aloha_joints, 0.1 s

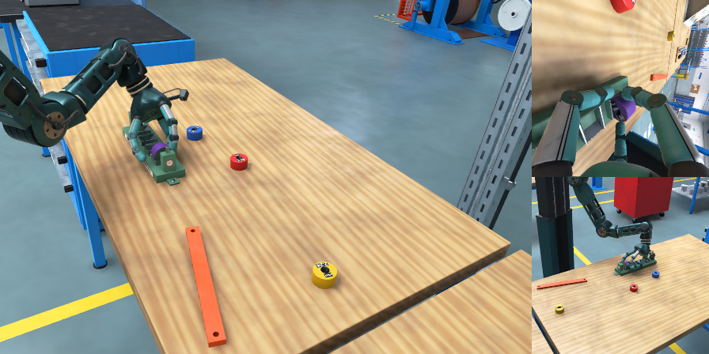R joints -13 25 86 -28 -98 142, 494 -58 50, -26 -75 -61, -74 -25 62, 48, tips 0 -20 152, 9 5 153, -58 33 152. Torso joints 685. Base. Camera -137 -728 551, 72 45 -54, 56 -82 6
[-0.230, 0.432, 1.502, -0.496, -1.711, 2.481, 0.33, 0.000, -0.020, 0.152, 0.009, 0.005, 0.153, -0.058, 0.033, 0.152, 0.685, 0.000, 0.000, 0.000]

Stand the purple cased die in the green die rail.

[-0.230, 0.431, 1.504, -0.495, -1.712, 2.482, 0.30, 0.000, -0.018, 0.153, 0.009, 0.005, 0.152, -0.055, 0.032, 0.153, 0.685, 0.000, 0.000, 0.000]
